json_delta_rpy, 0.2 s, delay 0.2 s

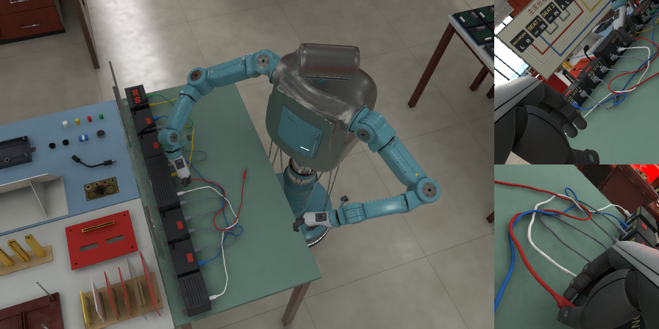R 507 -294 41, -3 2 -100, 45 90 0, 8, tips 15 34 124, 21 57 125, 4 56 126. L 419 250 182, 19 -23 -96, -62 73 -30, 28, tips 15 -25 125, 21 -68 126, 4 -68 125. Base. Camera 1186 520 1795, -44 -32 -84, -64 77 4

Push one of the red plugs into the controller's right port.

{"right": {"position": {"x": 3.7, "y": -2.0, "z": -0.9}, "grip": 0.00, "thumb": {"thumb_x": -0.5, "thumb_y": 0.0, "thumb_z": 0.9}}}
